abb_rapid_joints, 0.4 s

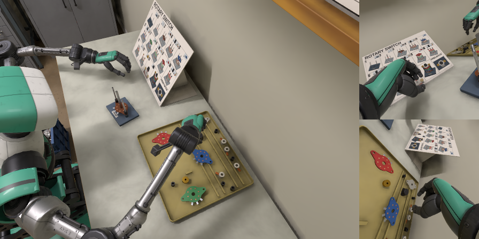R joints 132 57 -85 85 108 -64 -54, 693 -241 115, 47 -11 -87, 28 96 3, 17, tips 15 25 124, 15 69 125, 7 43 74, -10 40 66, -22 40 59. L joints 111 97 -78 134 74 -20 35, 569 224 78, 50 -43 -75, -75 22 -63, 20, tips 15 -30 124, 21 -64 125, 4 -65 125, -12 -65 122, -27 -67 109. Torso joints 52. Base. Camera 432 -577 806, 27 51 -82, 89 -45 2
T_ROB_R: MoveAbsJ [132.5,56.8,-85.1,84.5,108.1,-64.2,-54.2], vmax, fine, tool0;
T_ROB_R: g_MoveTo 16.6;
T_ROB_R: Set_thumb [15.3,24.7,124.3];
T_ROB_R: Set_index [15.2,69.4,125.3];
T_ROB_R: Set_middle [6.5,43.1,74.2];
T_ROB_R: Set_ring [-9.8,40.2,65.7];
T_ROB_R: Set_little [-21.7,39.5,59.5];
T_ROB_L: MoveAbsJ [111.5,97.3,-78.3,133.6,74.2,-19.9,34.9], vmax, fine, tool0;
T_ROB_L: g_MoveTo 19.7;
T_ROB_L: Set_thumb [14.8,-29.5,124.3];
T_ROB_L: Set_index [21.0,-63.8,125.2];
T_ROB_L: Set_middle [4.1,-64.6,124.9];
T_ROB_L: Set_ring [-12.4,-65.0,121.7];
T_ROB_L: Set_little [-27.4,-67.1,109.3];
Set_torso [52.3];
Set_base [0.0,0.0,0.0];

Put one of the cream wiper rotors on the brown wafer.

T_ROB_R: MoveAbsJ [127.2,53.6,-83.3,67.3,112.3,-65.0,-74.4], vmax, fine, tool0;
T_ROB_R: g_MoveTo 16.9;
T_ROB_R: Set_thumb [15.4,24.6,124.4];
T_ROB_R: Set_index [15.0,68.8,125.3];
T_ROB_R: Set_middle [6.5,43.2,74.4];
T_ROB_R: Set_ring [-9.8,40.3,65.6];
T_ROB_R: Set_little [-21.5,39.5,59.2];
T_ROB_L: MoveAbsJ [111.1,97.0,-78.8,133.3,73.3,-19.5,35.4], vmax, fine, tool0;
T_ROB_L: g_MoveTo 20.0;
T_ROB_L: Set_thumb [14.8,-29.3,124.3];
T_ROB_L: Set_index [21.0,-64.0,125.3];
T_ROB_L: Set_middle [4.1,-64.1,124.9];
T_ROB_L: Set_ring [-12.5,-65.2,121.7];
Set_torso [54.6];
Set_base [0.1,0.0,0.0];
